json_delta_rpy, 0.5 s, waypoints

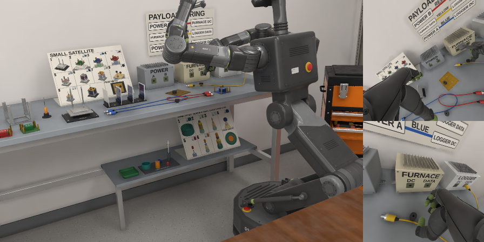R 595 26 867, 21 24 -95, 74 -67 0, 18, tips 16 24 106, 17 70 108, 6 43 74, -10 40 66, -21 39 59. L 453 300 1112, 0 0 -100, -100 1 0, 96, tips 15 12 123, 21 -106 124, 4 -106 125, -13 -107 122, -28 -104 102. Base. Camera -1070 1425 1341, 76 -56 -33, -60 -80 -4

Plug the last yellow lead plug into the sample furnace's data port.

{"right": {"position": {"x": 26.0, "y": 75.8, "z": -45.8}, "rotation": {"roll": 1.2, "pitch": -1.5, "yaw": 11.8}, "thumb": {"thumb_x": 0.0, "thumb_y": -0.1, "thumb_z": 0.0}, "index": {"index_x": 0.0, "index_y": -0.1, "index_z": 0.0}, "middle": {"middle_x": 0.0, "middle_y": -0.1, "middle_z": -0.7}, "ring": {"ring_x": 0.0, "ring_y": -0.1, "ring_z": -0.1}, "little": {"little_x": 0.3, "little_y": 0.0, "little_z": 0.1}}, "left": {"position": {"x": -0.2, "y": -0.4, "z": 0.1}}, "base": {"forward": 0.2, "left": 0.0, "turn_left": 0.0}}
